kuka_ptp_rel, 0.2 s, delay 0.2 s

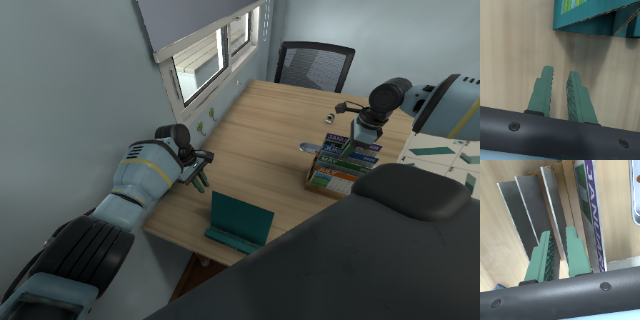R joints 105 97 -92 107 90 -77 -28, 361 -549 179, 7 5 -100, 62 -79 0, 16. L joints 84 -18 -50 32 54 -95 -107, 524 -92 83, -27 -17 -95, -53 85 0, 18. Torso joints 446. Head -29 48. Camera 160 -38 608, 59 -32 -74, -48 -88 0

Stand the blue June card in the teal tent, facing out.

R: GRIP(1.9)
L: PTP_REL {A1 -0.03, A2 0.04, A3 0.00, A4 0.09, A5 0.00, A6 -0.03, A7 0.03}
